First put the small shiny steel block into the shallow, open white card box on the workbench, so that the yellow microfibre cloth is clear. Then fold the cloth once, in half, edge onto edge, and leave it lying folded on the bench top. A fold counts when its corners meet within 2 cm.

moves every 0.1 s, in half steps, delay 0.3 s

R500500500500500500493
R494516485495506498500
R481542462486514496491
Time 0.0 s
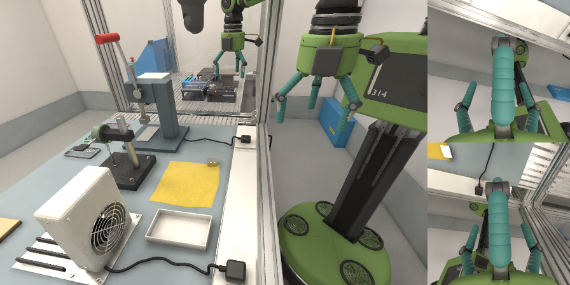C533 R516546441500600500443500582102e569478397 L545542334500600500443500582102e610498312

R468574433475524491500
R455600411465534490493
R449616396458540487500e436548517
R445624389456542488493e434554521
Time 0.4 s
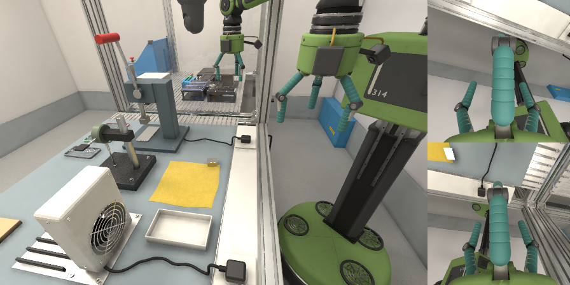C533 R514551437501600495448505585090e567480397 L545542334500600500443500582102e610498312

R446626386454544487500
R443626385455544489494
R444622387455544489500
R445616393457542489497e441592505
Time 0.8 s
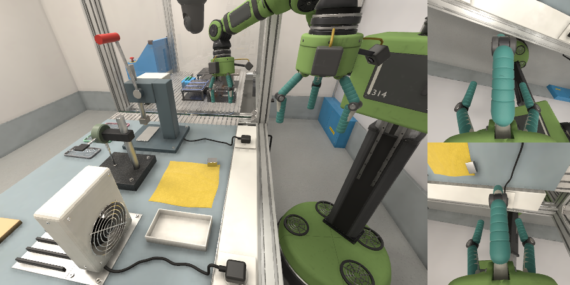C533 R506569420505596472468528590077e556488399 L545542334500600500443500582102e610498312

R452602405462538489500e453600490
R461586421468532492500e464604476
R472562442476522495500e478582478
R483536466e488552486
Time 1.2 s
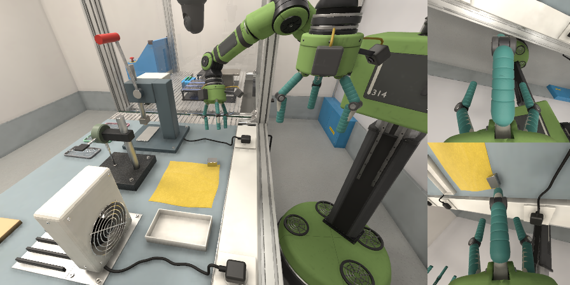C533 R499586405504588452488548587069e549497401 L545542334500600500443500582102e610498312

hold
hold
hold
hold
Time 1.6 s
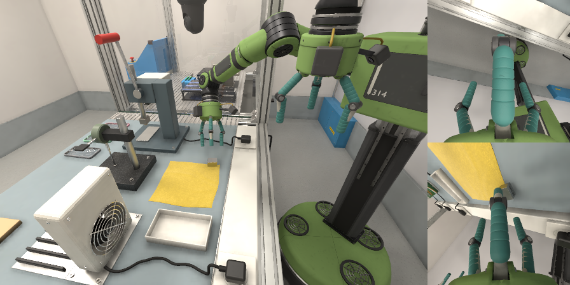C533 R495596396501581442500558581069e544511398 L545542334500600500443500582102e610498312

R499504498
R499518489e500520488
R499538478e503542476
R500554470500498500500
R500562470
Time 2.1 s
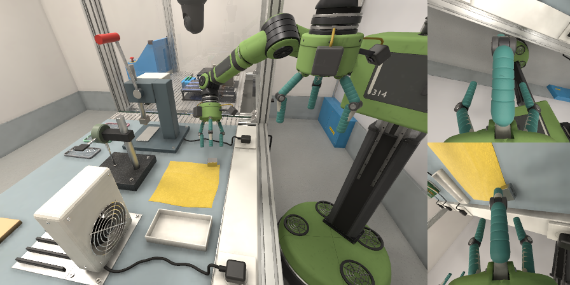C533 R495596396500581441500559581069e544512397 L545542334500600500443500582102e610498312

R499558478
R498550485e498542492
R501532493e501528493
Re500518496
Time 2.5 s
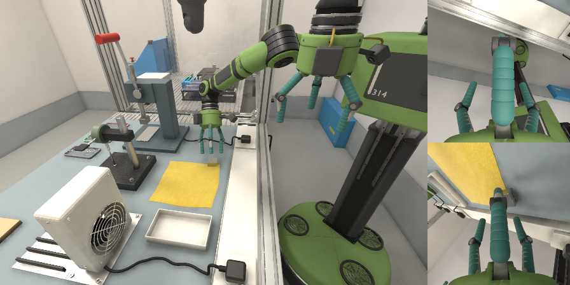C533 R494602392501581441500559581069e544519395 L545542334500600500443500582102e610498312

hold
R500502500500500500460
R500500500500500500460
R500500500500500500460
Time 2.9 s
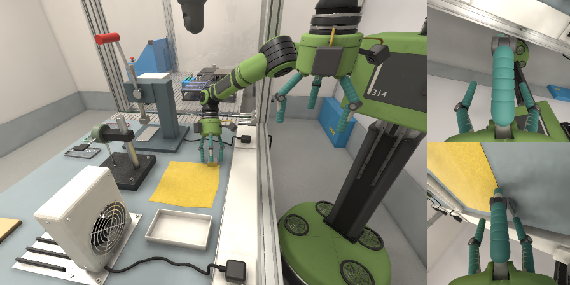C533 R494609391501581441500559581069e544524393 L545542334500600500443500582102e610498312

R500500500500500500460
R500500500500500500460
R500500500500500500460
hold
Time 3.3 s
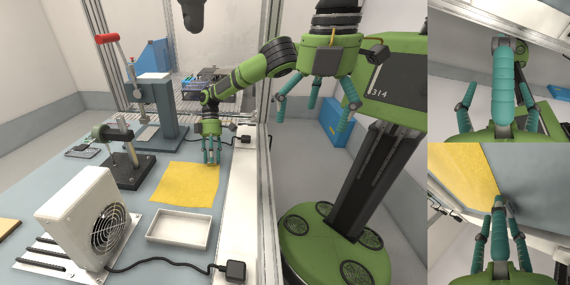C533 R494609391501581441500559581042e544524393 L545542334500600500443500582102e610498312

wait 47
R499496498
R499472498
R497446490500502500500
R491428464500508500500
R484428431500516500500
R477452396500522500500
R471476374500526500500
